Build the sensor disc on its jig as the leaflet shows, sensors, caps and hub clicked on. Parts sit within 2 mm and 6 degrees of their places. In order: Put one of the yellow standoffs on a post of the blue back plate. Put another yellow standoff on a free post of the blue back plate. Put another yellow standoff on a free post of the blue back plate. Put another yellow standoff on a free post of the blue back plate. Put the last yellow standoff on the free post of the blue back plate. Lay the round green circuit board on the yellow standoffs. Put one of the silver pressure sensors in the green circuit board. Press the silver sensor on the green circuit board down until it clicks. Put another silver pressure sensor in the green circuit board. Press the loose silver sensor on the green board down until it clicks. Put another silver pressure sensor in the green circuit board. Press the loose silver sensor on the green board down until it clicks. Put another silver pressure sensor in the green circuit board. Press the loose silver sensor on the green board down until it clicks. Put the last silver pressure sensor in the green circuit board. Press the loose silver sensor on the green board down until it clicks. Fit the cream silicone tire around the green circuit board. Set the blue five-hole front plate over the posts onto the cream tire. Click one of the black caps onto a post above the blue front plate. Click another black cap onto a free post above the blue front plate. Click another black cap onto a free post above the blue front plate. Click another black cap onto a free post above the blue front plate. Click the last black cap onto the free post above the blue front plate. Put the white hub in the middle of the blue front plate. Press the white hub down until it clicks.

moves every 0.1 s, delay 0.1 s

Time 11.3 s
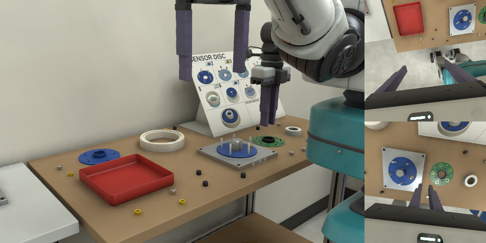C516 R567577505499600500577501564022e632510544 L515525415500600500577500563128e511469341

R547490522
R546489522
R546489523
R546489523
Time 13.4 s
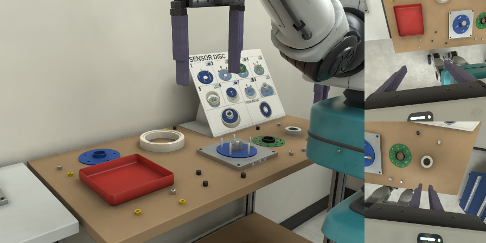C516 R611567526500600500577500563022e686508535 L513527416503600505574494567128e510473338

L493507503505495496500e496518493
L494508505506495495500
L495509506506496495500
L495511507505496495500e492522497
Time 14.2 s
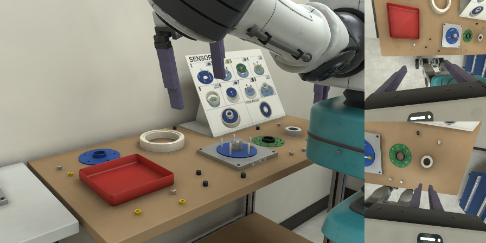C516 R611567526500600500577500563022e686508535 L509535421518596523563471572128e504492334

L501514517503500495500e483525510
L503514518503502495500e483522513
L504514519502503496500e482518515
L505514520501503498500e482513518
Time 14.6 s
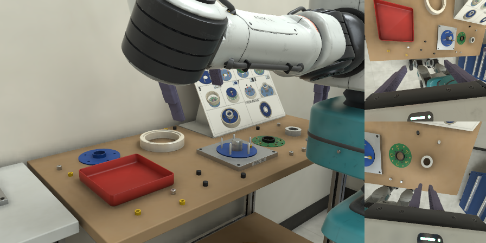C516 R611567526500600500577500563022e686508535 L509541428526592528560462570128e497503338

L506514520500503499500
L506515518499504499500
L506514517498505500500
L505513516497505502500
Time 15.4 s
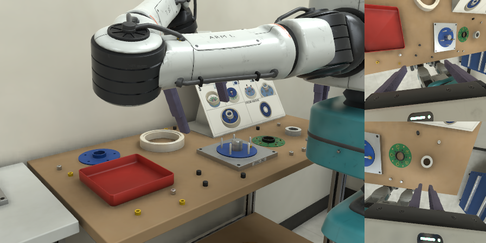C516 R611567526500600500577500563022e686508535 L514553443527594519569467564128e482513360

L496511506495503507500
L494510503495503507500
L492509502496502507500e500445501
Re501497499 L491507501496501508500e505417496
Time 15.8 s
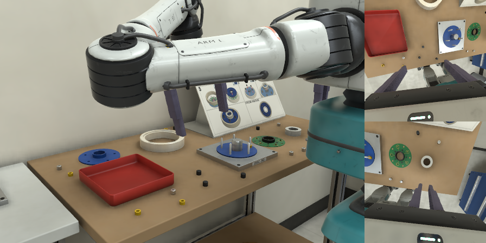C516 R611567526500600500577500563022e686508535 L512558446519598510575479563128e479516370

L487511498496500509500e507429497
L482510495495498509500e508444500
L479505494495497510500e508452502
L482505494496498509500e506469504
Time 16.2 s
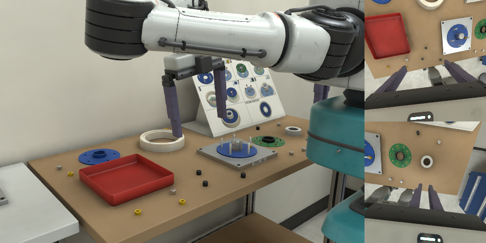C516 R611567526500600500577500563022e686507535 L510561447511599505578488561128e479497372

L489502497497499506500e502486504
L494502498498500503500e501493504
L495501498498500502500e501494502
L497500499
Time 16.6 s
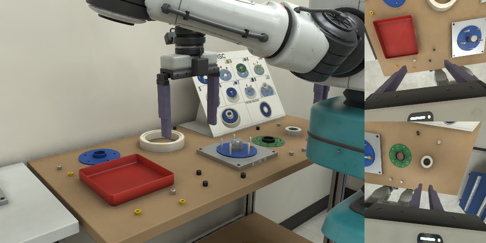C516 R611567526500600500577500563022e686507535 L504562445501600501578498563128e481488373

L499500500500500501500
hold
hold
L500500499
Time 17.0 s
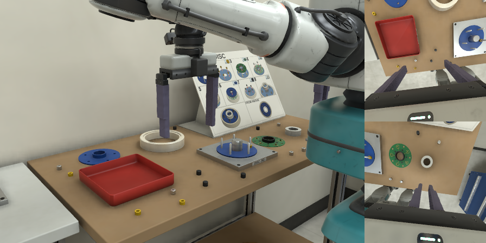C516 R611567526500600500577500563022e686507535 L504562445500600500578500563128e481488373

L499504496500498500500
L499508492500497500460
L498516484500494500460
L496523477500492500460
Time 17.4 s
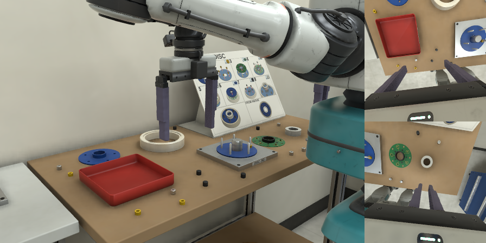C516 R611567526500600500577500563022e686507535 L503564443500600500576500565128e481489372

L495528472500490500500
L495530469500489500460
L495528470500489500460
L496525474499491500460
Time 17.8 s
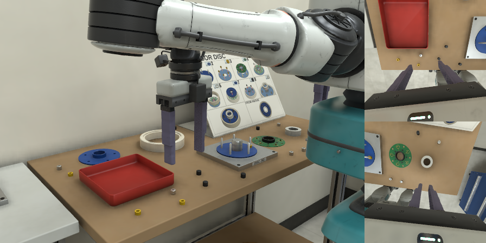C516 R611567526500600500577500563022e686507535 L501575432500600501566499575080e484500359

L497518481499494500468
L498511488500496500500
L499505494
L499502498499499501500
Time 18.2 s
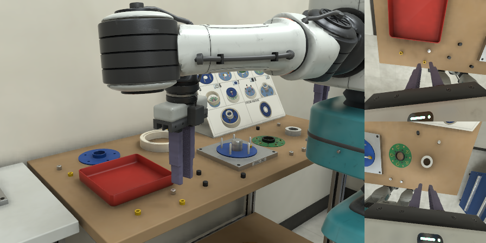C516 R611567526500600500577500563022e686507535 L500584423501600500558499582027e489508349

L500500500
L500500501500500500500
hold
L500500500
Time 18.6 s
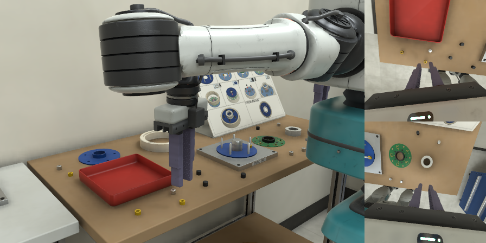C516 R611567526500600500577500563022e686507535 L500584423500600500557500582027e488508349

L500501500
L500509500
L501518499
L500523499
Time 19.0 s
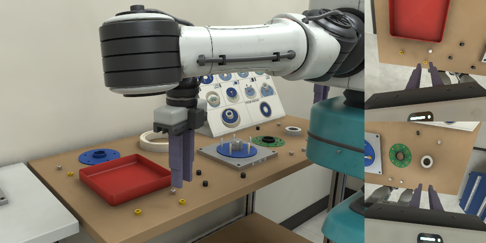C516 R611567526500600500577500563022e686507535 L500586423500600500557500582027e488508349

L500523500
L500518500
L500512500e498503502
L500506500e499503500
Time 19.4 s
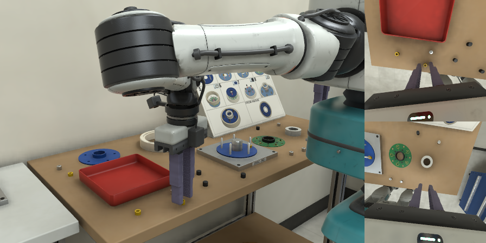C516 R611567526500600500577500563022e686507535 L500595422500600500557500582027e487508351

Le499501500
hold
hold
L500500500500500500473
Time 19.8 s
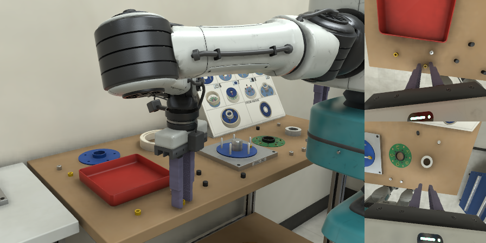C516 R611567526500600500577500563022e686507535 L500597422500600500557500582027e487509351

hold
hold
hold
hold
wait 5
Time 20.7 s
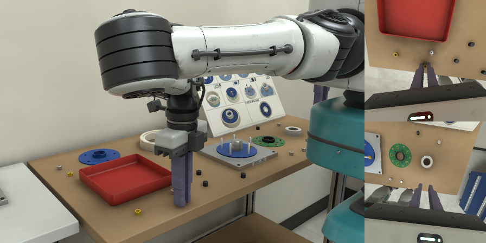C516 R611567526500600500577500563022e686507535 L500597422500600500557500582011e487509351

L500499500
L500494500
L500486500
L501476502
L503469505
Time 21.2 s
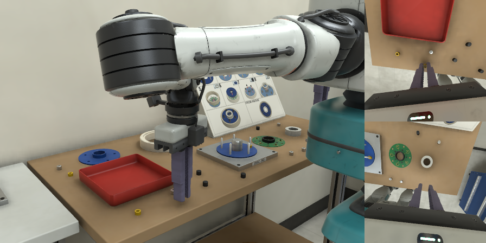C516 R611567526500600500577500563022e686507535 L500592422500600500557500582011e488509350

L508470514
L514476525
L519486536
L522494543
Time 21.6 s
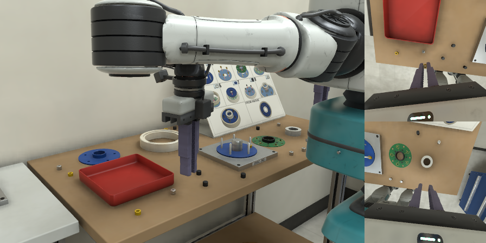C516 R611567526500600500577500563022e686507535 L504580430499600500557500582011e484504356

L524498545
L524500544
L525501544
L524500545
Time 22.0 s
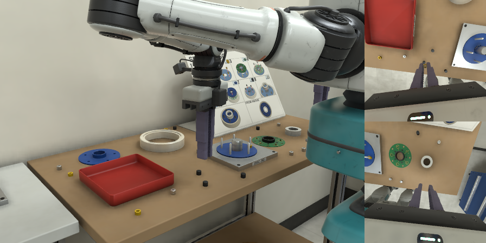C516 R611567526500600500577500563022e686507535 L515580449499600499557501582011e477495384

L524500546
L524501545
L524501544e513497550
L523501543e516497546
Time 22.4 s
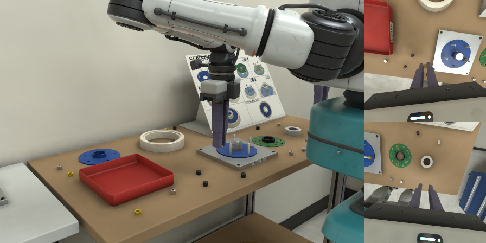C516 R611567526500600500577500563022e686507535 L524580466500600499557501582011e480492410

L520502537
L515504528
L509504517
L504503508
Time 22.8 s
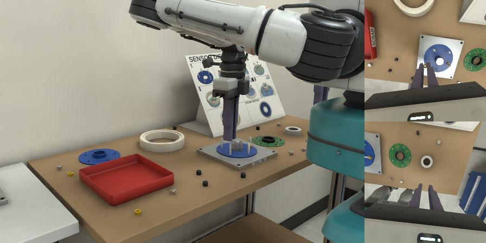C516 R611567526500600500577500563022e686508535 L534581483500600499557501582011e487492427

hold
L499501500
hold
hold
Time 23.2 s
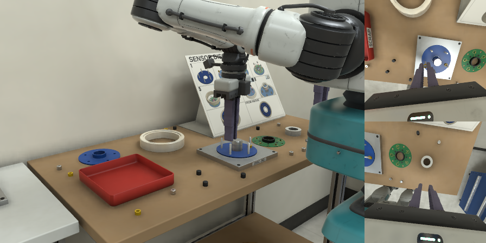C516 R611567526500600500577500563022e686508535 L534582484500600500557500582011e487493429

hold
L501502500
L501504500
L501507500
L500509500
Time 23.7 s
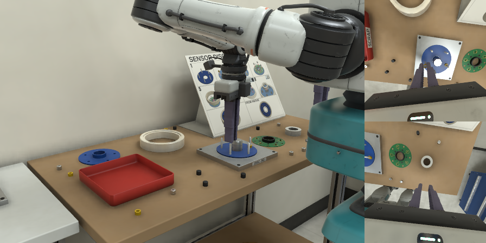C516 R611567526500600500577500563022e686508535 L534583484500600500557500582011e488493429

L500512500
L500514500
L500515500
L500514500
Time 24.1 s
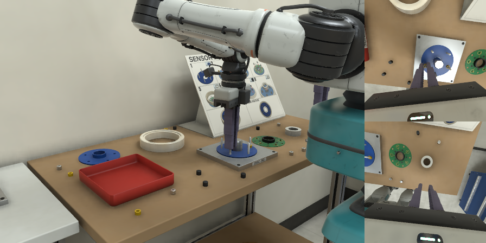C516 R611567526500600500577500563022e686508535 L534588484500600500557500582011e488496431

L500510500
L500506500
hold
hold
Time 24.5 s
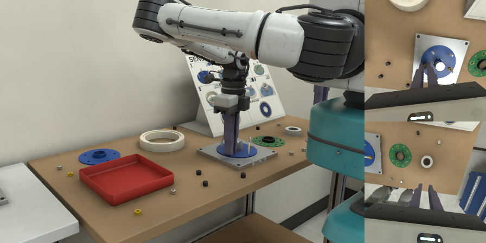C516 R611567526500600500577500563022e686508535 L534592484500600500557500582011e488499431

hold
L500500500500500500510
hold
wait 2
L500497500
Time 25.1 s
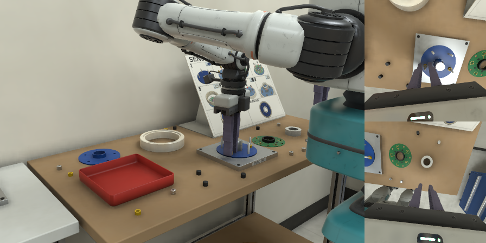C516 R611567526500600500577500563022e686508535 L534592484500600500557500582021e488499431

L500490500
L499480500
L499471501500498500500e500482494
L497472505499492498500
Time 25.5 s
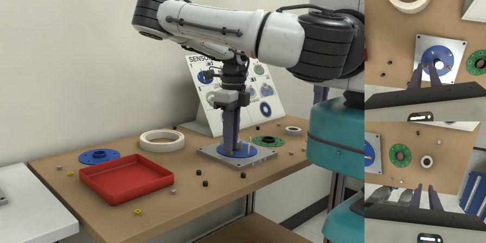C516 R611567526500600500577500563022e686508535 L534588484500600500557500582021e487497430

L492481510497484496500
L488489515497476494500
L486494517498472493500
L486497518498470493500
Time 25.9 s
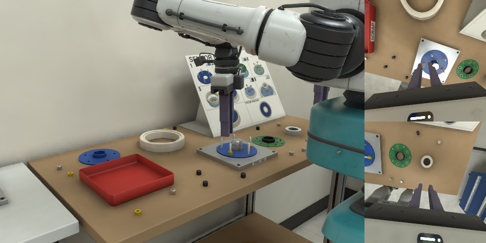C516 R611567526500600500577500563022e686507535 L531579488505600498537500593021e487493429

L486498518499470493500
L486500518500470493500
L485500518501470493500e496502493
L485500519502470493500
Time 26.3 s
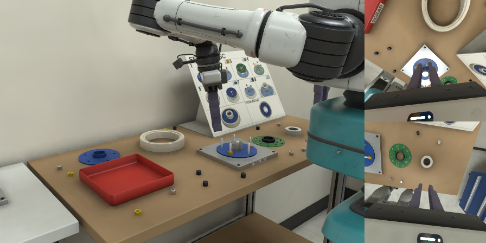C516 R611567526500600500577500563022e686507535 L525578496517599501492500600021e486496427

L485500519503470493500
L486500518504470494500
L486500518505470494500
L486500518505470494500
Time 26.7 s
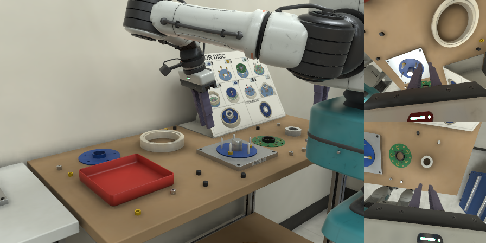C516 R611567526500600500577500563022e686507535 L519578504524596514449500586021e484498424

L485500518505470495500
L485500518506470496500
L485500519507470497500e499492494
L486500519507470497500
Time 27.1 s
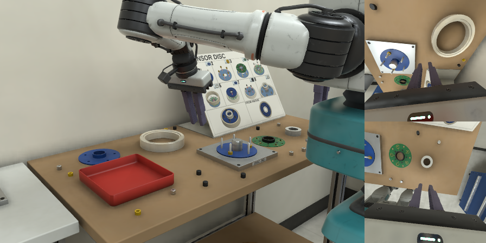C516 R611567526500600500577500563022e686507535 L512578512521592532416500554021e482498420

L486499519508470498500
L486500518508470499500
L486499518508470499500
L485500518507471500500
